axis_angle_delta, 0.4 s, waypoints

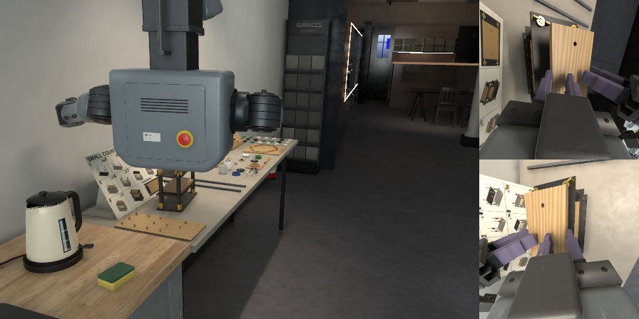R 604 175 231, 32 44 -84, 18 -90 -40, 29. L 599 259 232, 34 -45 -83, -15 -89 43, 29. Base. Camera -1056 -393 690, 95 18 -26, 19 -98 2

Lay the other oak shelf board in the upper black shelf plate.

right position: -0.5 1.8 -2.8; rotation: 0.98 -0.09 0.17 1.2; gripper: 2.7
left position: -0.4 0.5 -2.9; rotation: -0.68 -0.02 -0.73 1.2; gripper: 2.7
base: 0.0 0.0 0.0
